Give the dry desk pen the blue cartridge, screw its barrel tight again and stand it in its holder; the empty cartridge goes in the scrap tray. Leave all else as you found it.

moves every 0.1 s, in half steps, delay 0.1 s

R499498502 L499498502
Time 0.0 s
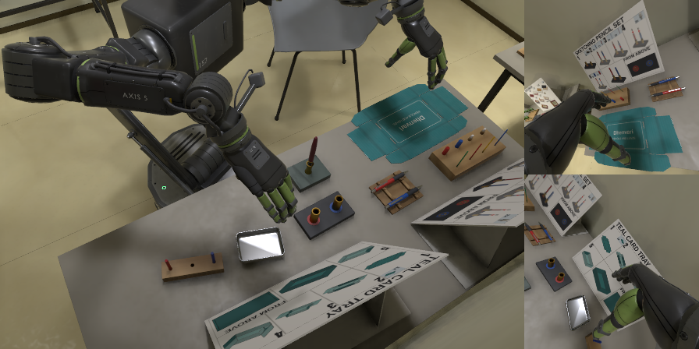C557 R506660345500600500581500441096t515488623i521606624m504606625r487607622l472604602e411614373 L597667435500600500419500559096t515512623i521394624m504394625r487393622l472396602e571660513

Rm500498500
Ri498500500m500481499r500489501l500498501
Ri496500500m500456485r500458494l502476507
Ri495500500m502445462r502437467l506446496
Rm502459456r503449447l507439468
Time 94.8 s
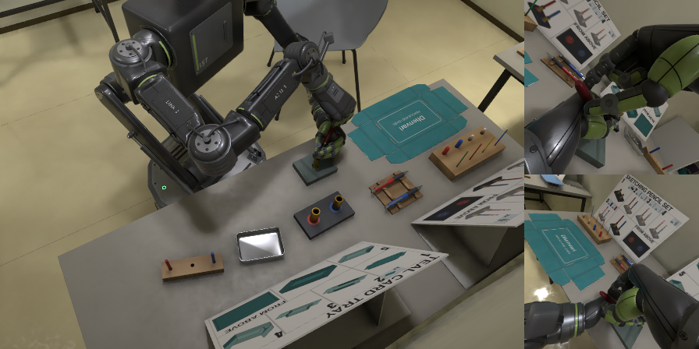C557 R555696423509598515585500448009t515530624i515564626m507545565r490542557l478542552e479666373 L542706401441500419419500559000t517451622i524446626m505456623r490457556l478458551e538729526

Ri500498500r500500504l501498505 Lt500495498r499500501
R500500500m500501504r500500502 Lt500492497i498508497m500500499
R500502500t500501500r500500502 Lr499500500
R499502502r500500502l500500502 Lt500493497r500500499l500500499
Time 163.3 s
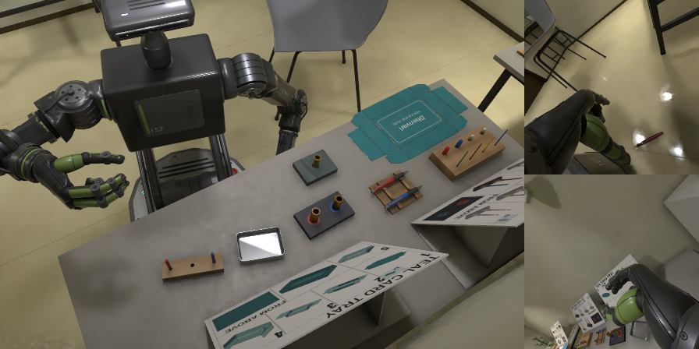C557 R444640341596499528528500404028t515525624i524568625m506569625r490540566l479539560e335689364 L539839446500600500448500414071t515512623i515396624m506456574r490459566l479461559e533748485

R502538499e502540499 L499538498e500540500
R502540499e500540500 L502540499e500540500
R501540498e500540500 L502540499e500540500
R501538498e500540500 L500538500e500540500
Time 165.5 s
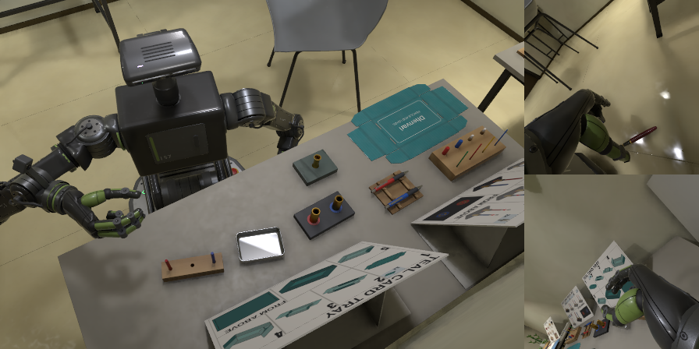C557 R444669341596499528528500404028t515525624i524568625m506569625r490540566l479539560e335721363 L539869446500600500448500414062t515507624i515402626m506456574r490459566l479461559e533780486

L499532498t500488500i500508499e462522496
L497536497t500488500i500510500e461524492
L497538497t500487500i500512500e460524490
L498540499t500489500i500512500e463522485
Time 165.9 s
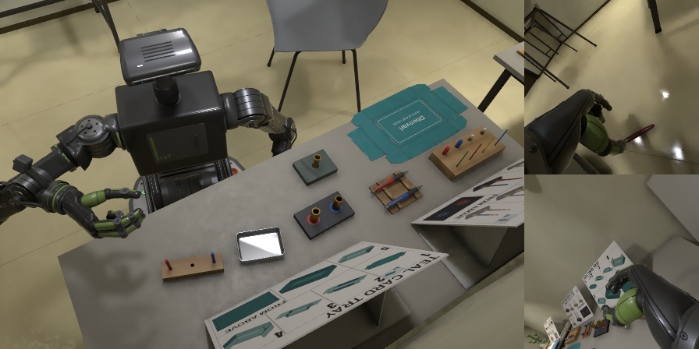C557 R444669341596499528528500404028t515525624i524568625m506569625r490540566l479539560e335721363 L539876445500600500448500414040t515491624i515415625m506456574r490459566l479461559e525785484

L496542499t500491500i500512500
L496542499t500493500i500505500
L496544499t500498500i500504500
L498544499t500497500
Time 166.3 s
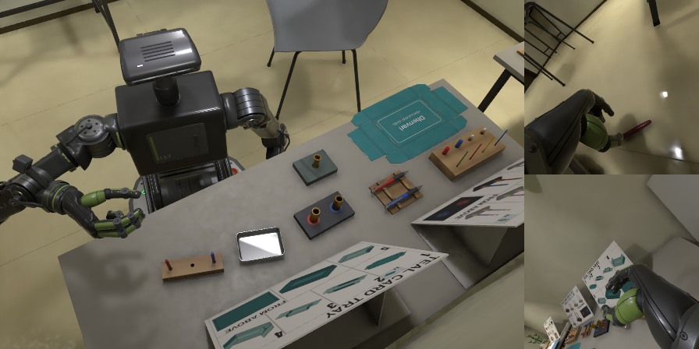C557 R443669341596499528528500404028t515525624i524568625m506569625r490540566l479539560e335721364 L538886445500600500448500414021t515478624i515429626m506456574r490459566l479461559e519789480

L499542498t500498499i500506499r500500499
L501536498t500500499i500501500r500501500
L499532498t500499500
L499526498
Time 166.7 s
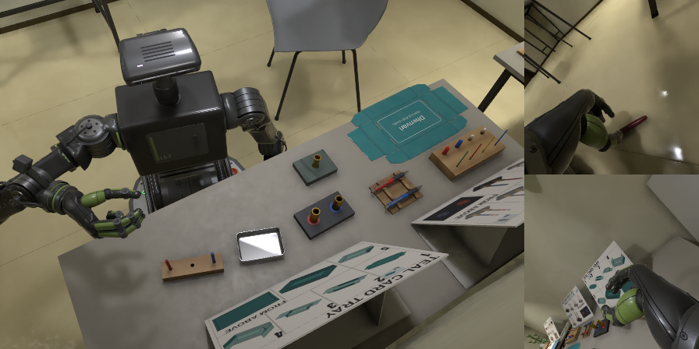C557 R443669341596499528528500404028t515525624i524568625m506569625r490540566l479539560e335721364 L538895445500600500448500414016t515476624i515432625m506456574r490460566l479461559e516792474

L498520499
L498512501
hold
hold
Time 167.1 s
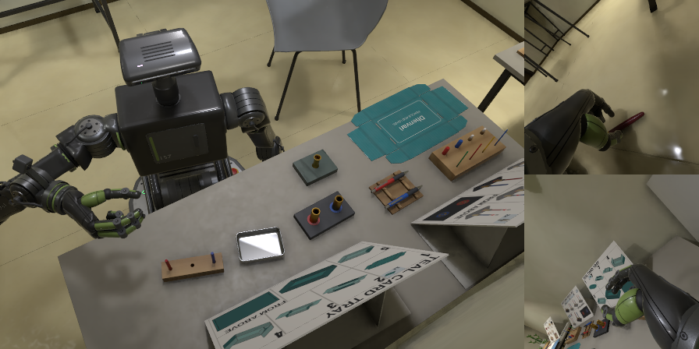C557 R443669341596499528528500404028t515525624i524568625m506569625r490540566l479539560e335721364 L537900445500600500448500414017t515475624i515431626m506456574r490460566l479461559e515794470

hold
L500502500t500498500i500502500
L500506500t500493499i500507499m500500499r500499498l500500499
L500510500t500498500i500503500m500500501r500499500l501500500
L500512500t500494499i500507499m500500499r500500499l500500499
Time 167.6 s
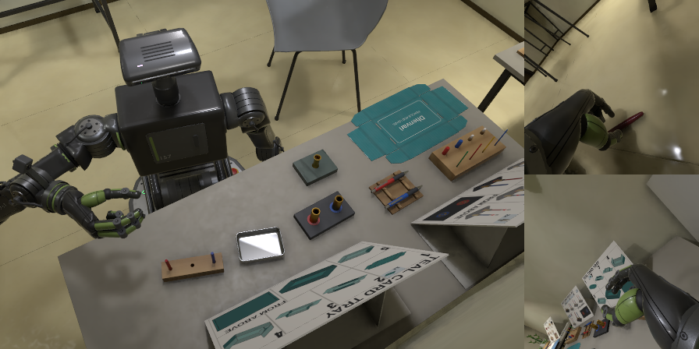C557 R443669341596499528528500404028t515525624i524568625m506569625r490540566l479539560e335721364 L537901444500600500448500414013t515473624i515433625m506456574r490460566l479461559e515794469

L499510498t500499500i500502500m500500501r500500501l500500501
L499510498t500501500i500499500
L499512498
L500510500
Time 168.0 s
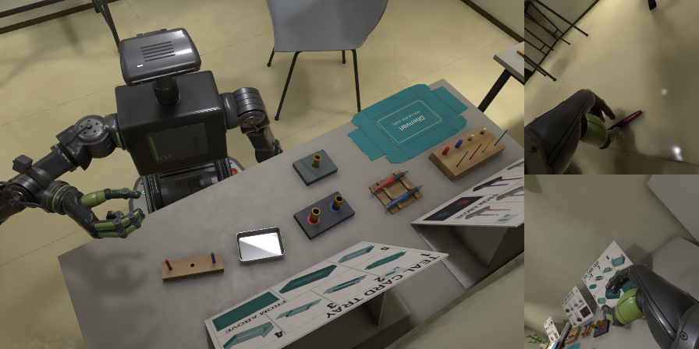C557 R443669341596499528528500404028t515525624i524568625m506569625r490540566l479539560e335721364 L537903444500600500448500414008t515470624i516437625m506457574r490460566l479461559e514795466

L502508499
L500508500
L500506500
L500504500
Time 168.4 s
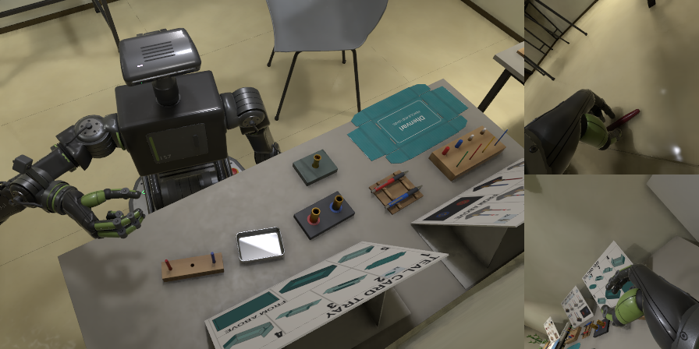C557 R443669341596499528528500404028t515525624i524568625m506569625r490540566l479539560e335721364 L537905444500600500448500414011t515472624i516435625m506456575r490460566l479461560e513795464

L499504498
L500504500
L500504500
L500504500
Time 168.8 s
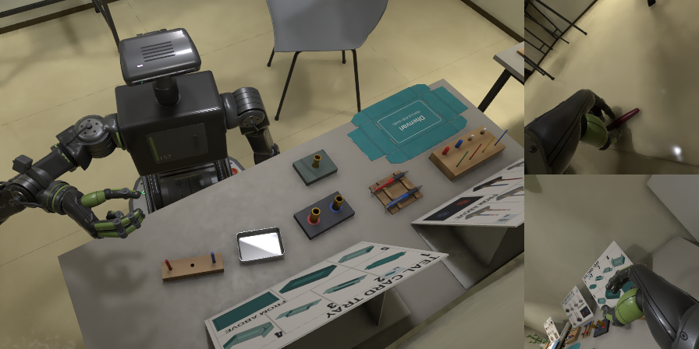C557 R443669341596499528528500404028t515525624i524568625m506569625r490540566l479539560e335721364 L537906444500600500448500414011t515472624i516435625m506456575r490460566l479461560e513796462

L500504500
L500500500i499500500
hold
hold
